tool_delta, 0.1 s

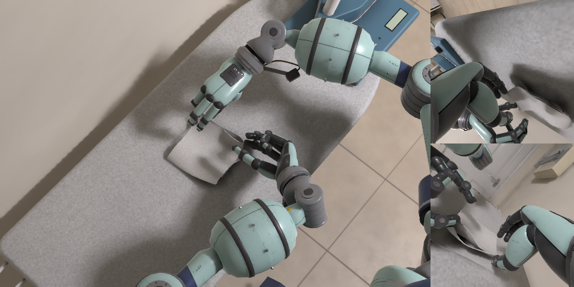R 37 1341 627, -41 87 -26, -60 -47 -65, 36, tips 15 21 124, 24 72 125, 6 72 125, -10 40 66. L 115 1327 562, -83 19 53, -53 -55 -64, 36, tips 15 -22 124, 24 -73 126, 6 -72 125, -10 -40 66. Camera 2266, 4 92 39, 100 -4 0

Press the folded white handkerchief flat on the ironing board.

R497500484505498503499t500500500i500500500m500500500r500501499 L490508487500502491501t500500500i500501500m500500500r500500500
